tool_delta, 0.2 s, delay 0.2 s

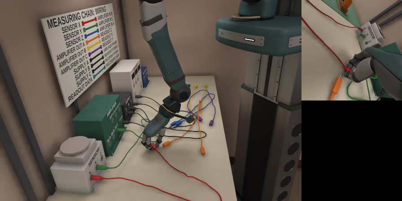R -38 550 724, -11 98 18, -87 -1 -49, 11, tips 17 34 124, 24 60 125, 7 59 125. Base. Camera 567, -4 44 90, 100 9 0

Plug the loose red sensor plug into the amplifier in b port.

R500500500500500500521t499490500i500513500m499510500 B500500500
